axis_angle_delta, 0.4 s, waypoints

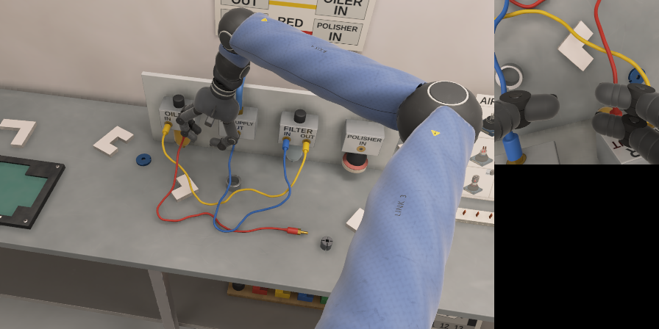R 866 17 1062, -1 28 -96, 13 95 28, 30, tips 0 -27 159, 15 25 160, -15 26 160. Base. Camera 77 -197 1883, 66 8 -75, 16 -99 3

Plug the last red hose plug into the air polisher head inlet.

position: -4.4 -8.8 -1.9; rotation: -0.19 0.05 -0.98 26.3; gripper: 3.0; thumb: 0.0 0.0 0.0; index: 0.0 0.0 0.0; middle: 0.0 0.0 0.0
base: 0.0 0.0 0.0
